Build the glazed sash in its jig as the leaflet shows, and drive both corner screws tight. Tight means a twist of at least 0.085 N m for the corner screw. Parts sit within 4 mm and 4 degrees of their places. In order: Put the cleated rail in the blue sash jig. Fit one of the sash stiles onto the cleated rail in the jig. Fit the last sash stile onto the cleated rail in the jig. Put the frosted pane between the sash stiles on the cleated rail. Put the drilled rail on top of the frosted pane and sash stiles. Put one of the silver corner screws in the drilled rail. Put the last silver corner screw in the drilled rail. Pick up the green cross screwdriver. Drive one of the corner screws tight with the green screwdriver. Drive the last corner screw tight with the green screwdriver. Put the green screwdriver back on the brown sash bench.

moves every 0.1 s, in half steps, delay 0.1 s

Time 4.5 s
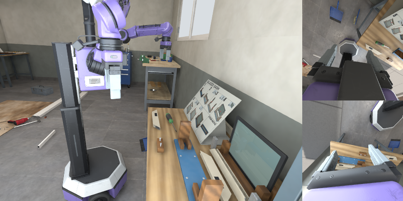C521 R470539364499600500460500592094e460464445 L526530554500600500540500408094e444492561

hold
R500496500 L500496500
R500486500e500486500 L500486500e500486500
R500470500e500470500 L500470500e500470500
R500452500e500452500 L500452500e500452500
R498436500e498442501 L500436500e502446499
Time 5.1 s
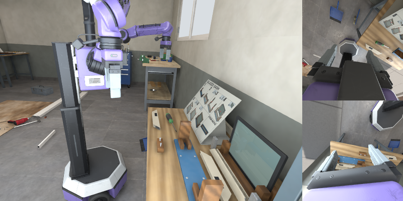C521 R470538364499600500460499592094e460463445 L526529554500600500540500408094e444491561

R498428501e498438501 L498428500e503444497
R498428500e498438501 L500430500e502444499
R500434500e498438501 L500434500e502442499
R500438500e500438500 L500438502e500440500
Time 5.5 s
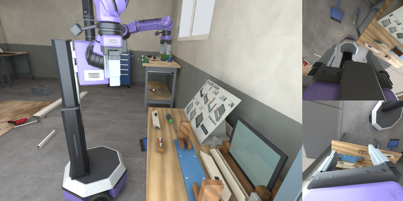C521 R470528364499600500460500592094e459454445 L526519554500600500540499408094e444483561

R500440500e500438500 L500438502e500438500
R500438500e500438500 L500438500e500438500
R500436500e500438500 L500436500e500438500
R500438500e500438500 L500438500e500438500
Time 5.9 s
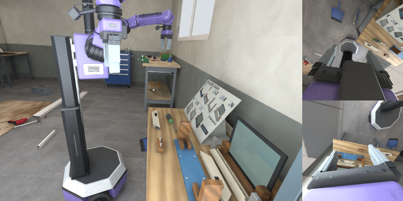C521 R470519364499600500460500592094e459445445 L526510554500600500540500408094e444474561

R500438502e500438500 L500438500e500438500
R500442502e500438500 L500440500e500436502
R500448502e502438499 L500448500e495432503
R500462500e505452497 L500462502e495444503
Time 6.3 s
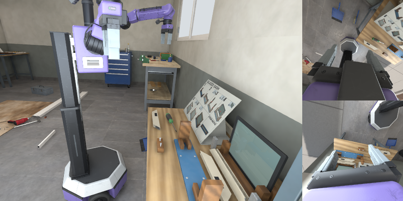C521 R470510364499600500460500592094e459436445 L526501554500600500540500408094e444465561

hold
hold
hold
hold
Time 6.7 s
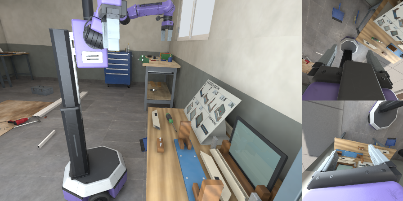C521 R470505364499600500461499592094e460430444 L526496554500600500540500408094e444458561

hold
hold
hold
R501504504501498502500
R503512511504494509500
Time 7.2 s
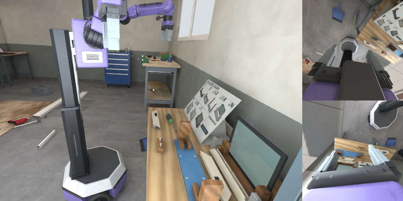C521 R470505364499600500460500592094e460430444 L526496554500600500540500408094e444458561

R508522518506490516500e511504497
R512532528510484527500e515508496
R516542537512478536500e520510493
R518552545514472545500e529514493
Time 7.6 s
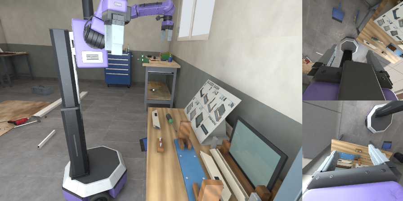C521 R471508367490599503456493590094e461430444 L526496554500600500540500408094e444458561

R518558554516464553500e535518490
R519562558516458560500e542522490 L500500500
R519562558515452567500e546526489
R521562559512446571500e548530487
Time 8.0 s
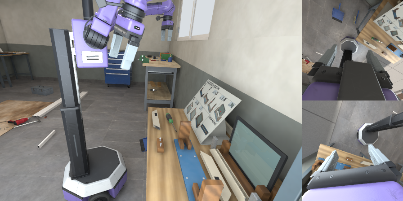C521 R474517375463593506445473579094e466433443 L526496554500600500540500408094e444458561

R526564556509438572500e551534484
R532568555507432572500e551538477
R541574553508426568500e551542469
R552580556508422562500e551546461
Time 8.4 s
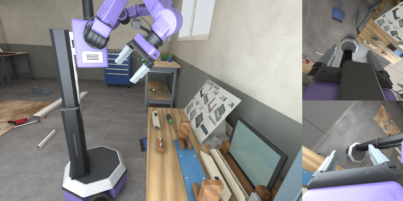C521 R478526383432573494439447559094e473437441 L526496554500600500540500408094e444458561

R566582557508418551500e548548454
R583584563509414539500e545550451
R597584573508412525500e539552450
R611580585509412513500e533552450
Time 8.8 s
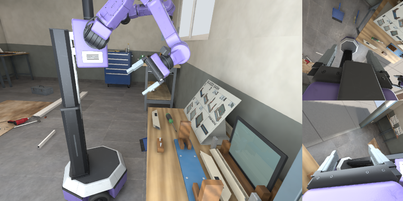C521 R487538391422553465438428530094e481444435 L526496554500600500540500408094e444458561

R623572596509414498500e529552449
R633560606512418484500e524550450
R639548616513426472500e521548449
R636534628520436462500e514544450
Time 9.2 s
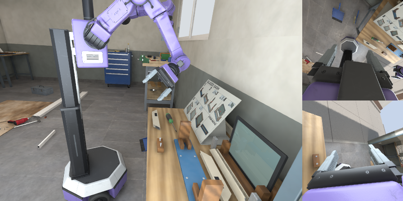C521 R505549405443554438432426498094e486452428 L526496554500600500540500408094e444458561

R628524640530452454500e507542446
R615514654543468449500e501540445
R598504666558484448500e494536441
R581492676570496451500e488534439
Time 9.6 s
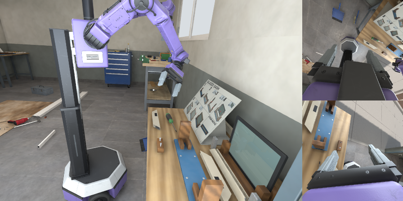C521 R524553425474572436422445470094e488459421 L526496554500600500540500408094e444458561

R566478679579506455500e484530438
R553464673583512463500e481528442
R542452658579516470500e482524448
R531448633569514478500e484522457
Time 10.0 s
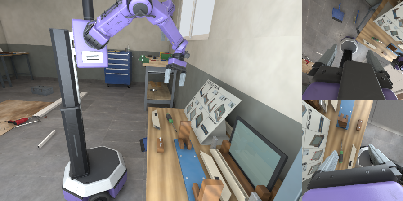C521 R534551450492594468412478457094e487464413 L526496554500600500540500408094e444458561

R522452602555512485500
R515466567540508489500
R507480539
hold
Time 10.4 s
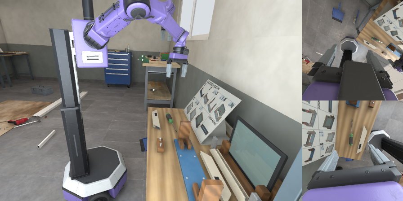C521 R537544465499600496409498459094e485466408 L526496554500600500540500408094e444458561

hold
hold
hold
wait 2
Le502502509
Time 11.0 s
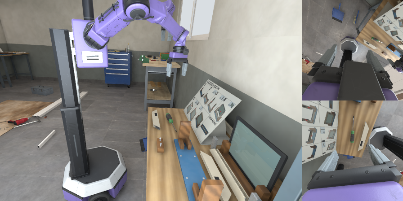C521 R538543467500600499409500459094e484467407 L526496554500600500540500408094e444458561

hold
Le504506519
hold
hold
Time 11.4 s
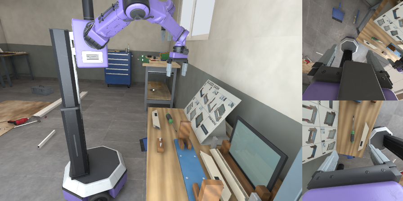C521 R538543467500600499409500459094e484467407 L526496554500600500540500408094e444458562

hold
hold
hold
hold
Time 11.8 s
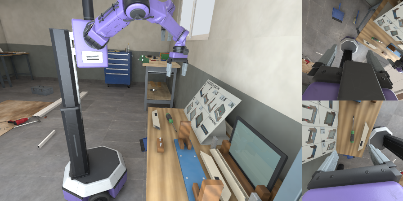C521 R538544467500600499409500459094e484467407 L526496554500600500540500408094e444459563

B499500498
B498500494
B497500488
B495500481
B493500475
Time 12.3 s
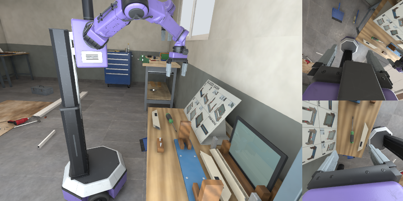C521 R537544465500600499408500461094e483467405 L526496552500600500539499408094e444459562

L499500496 B490500469
R499498498 B489500464
R499498498 B487500458
L499498498 B486501452
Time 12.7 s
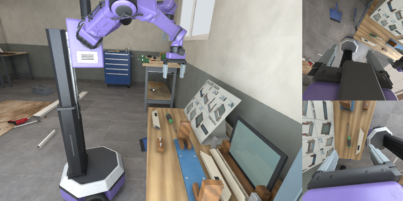C521 R531544452500600499405500468094e472467397 L527496540500600500531500405094e446459557

R499500498 B484501447
B483501442
B482501438
B480501433
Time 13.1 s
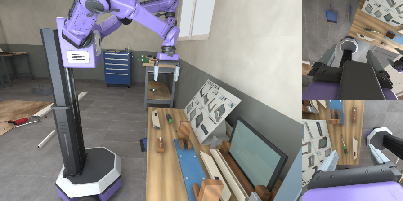C521 R517544430500600499402500482094e451467384 L526496518500600500518500402094e449459546

R498498500 L498500500 B478501429
B477502425
R496498499 L496498499 B477502420
B476502418
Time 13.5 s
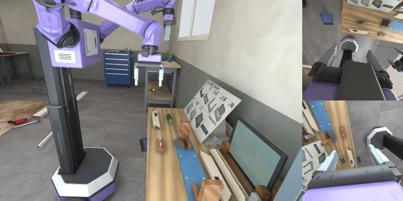C521 R494544405500600499400500501094e420467372 L520496489500600500498500400094e449459531

B475502416
B473502413
B473502410
L498498501 B472503409
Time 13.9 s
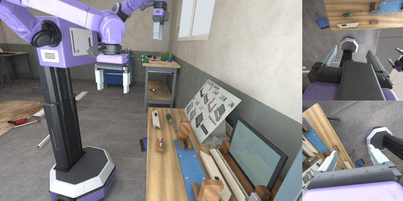C521 R461544380499600499403500524094e381467366 L505496456500600500475500403094e446459514

R498498501 B473503407
B472503407
B472503408
B471503407
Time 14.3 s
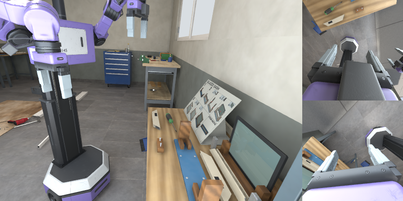C521 R418544363499600500412500548094e338467369 L480496425500600500451500413094e438459496

B472503407
B472503407
B472503408
B473503410
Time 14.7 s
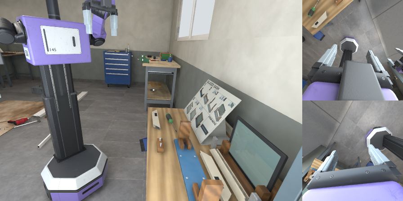C521 R372543357499600500428500569094e296467384 L448496401500600500430500428094e426459480

B474503412
B474503414
B474503416
B476502420
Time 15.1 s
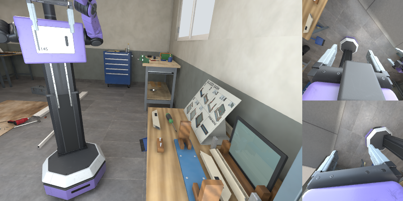C521 R328544363499600500447500585094e261467408 L412496387500600500415500448094e410459469

B477502423
B478502426
B479502428
B480502433
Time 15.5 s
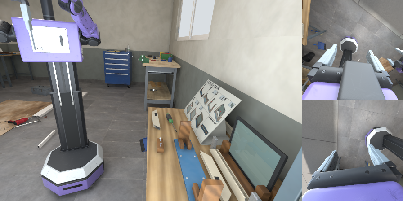C521 R291544378499600500467500594094e236467436 L379496382500600500406500467094e395459463

B482502438
B483502443
R504500499 L504500501 B485502448
B486502452
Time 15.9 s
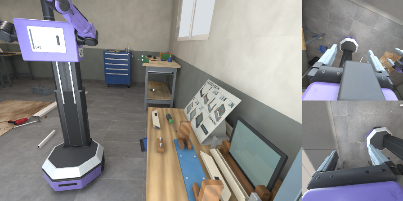C521 R265543395499600500484500599094e220467461 L352496384500600500401500484094e382459460

B488502458
L504500499 B489501464
B491501470
R502498499 B493501475
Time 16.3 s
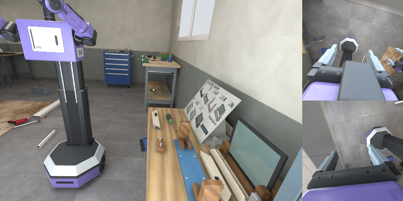C521 R249544409499600500496500600094e213467480 L334496388500600500400500496094e373459460

B495501480
B497501486
R502500499 L502500499 B499501492
B501501498
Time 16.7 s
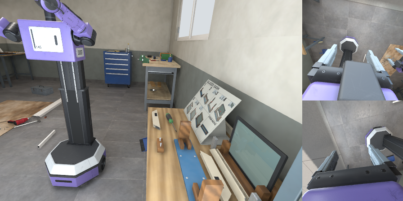C521 R242543415499600500501500600094e210467489 L327496390500600500400500502094e369459460

B505501505
R502500499 B510501513
B516501519
B520502524
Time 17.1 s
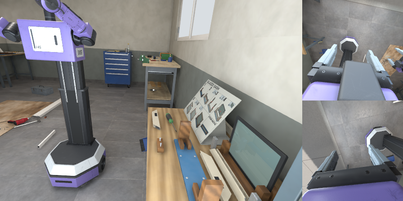C521 R245543412499600500499500600094e211467485 L330496389500600500400500500094e371459459

R503502495 L505504495 B525502530
B530502535
R504500499 B534502539
B538502546
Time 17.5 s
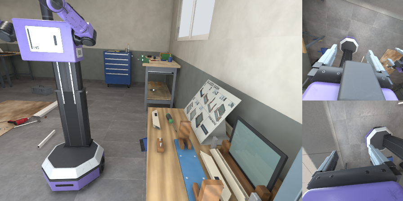C521 R259543394499600500488500599094e218467463 L346496380500600500401500489094e379458455

B542502553
B546502559
R505500497 L505502497 B550503565
B553503571
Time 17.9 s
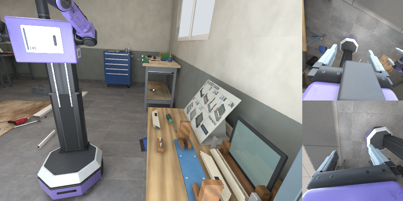C521 R284543368499600500473500596094e232467430 L372496368500600500404500474094e393458447

L506500499 B555503575
B557503578
B559504583
B561504586
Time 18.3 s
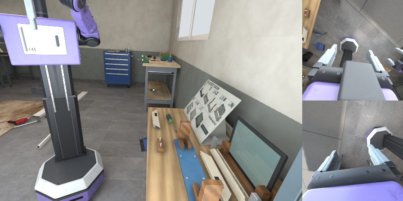C521 R323544340499600500453500588094e260466389 L409496358500600500411500454094e413458441

B562504589
L505500503 B563505590
B563505593
R503498503 B563505592
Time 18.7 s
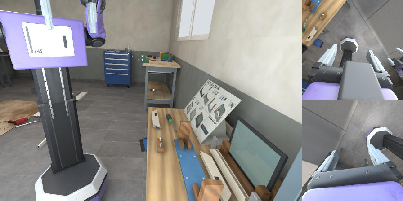C521 R374544320499600500433500574094e301466352 L453496359500600500425500433094e437458439

B563505590
B562505591
B561505589
B559505586
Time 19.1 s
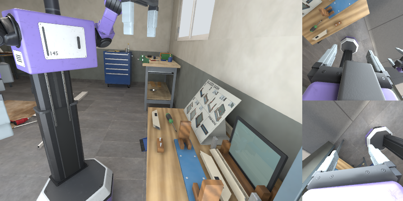C521 R431544313499600500416500555094e351466325 L497496371500600500445500417094e461458445

B558505583
B555504580
B552504575
B549504570
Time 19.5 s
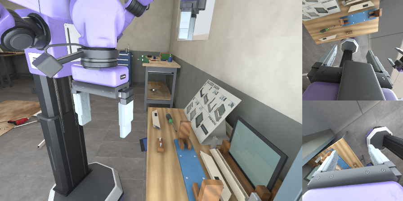C521 R483544319499600499406499533094e403466312 L534496391500600500466500406094e481458454

L496498501 B546503566
R496498501 B542503559
B538503553
L496498499 B534502547
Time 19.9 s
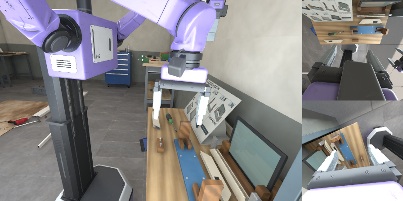C521 R523544333499600499401499515094e445466311 L559496414500600499484499401094e495458465

B529502538
R496498499 B524501532
B519501526
L495498497 B515501519
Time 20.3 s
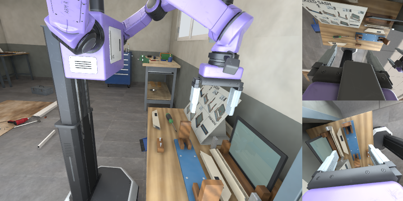C521 R547544347499600499400499502094e472466315 L573496431500600499497499400094e503458474

B510501513
R497498497 B505501506
hold
R495498497
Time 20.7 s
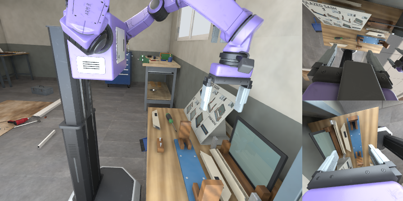C521 R554544351499600499400499499094e481466317 L578496436500600499500499400094e506458476

hold
hold
hold
hold
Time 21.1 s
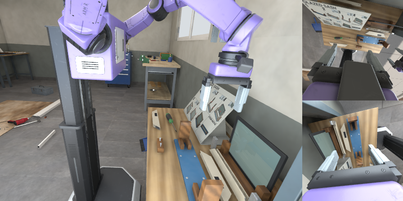C521 R553543350500600499400500499094e481467316 L577496435500600500500500400094e506458476

hold
hold
B500500500
hold
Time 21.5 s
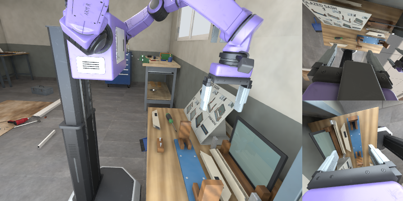C521 R554543351500600499400500498094e481467317 L577496436500600500501500400094e506458477

Le509508513
Le514512518
Le518518521
Le518518519
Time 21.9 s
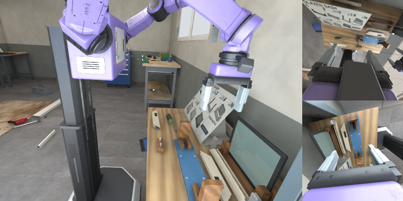C521 R554543351500600499400500498094e481467317 L577496436500600500501500400094e507459478

Le516520518
R501502502500500500460 L498502500500500500491e516520518
R507520506500500500460 L493514496500502498500e512508534
R518542512500500500460 L482534489499502496500
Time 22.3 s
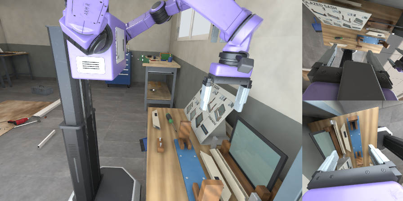C521 R554543351500600499400500499082e481467317 L577496436500600500501500400086e509462480

R530570522500500500478 L465560481499506494500
R540596530 L449582473498508491500
R549614537 L440598469498510489500e501486572
R554626540 L434608465498512489500e501496562
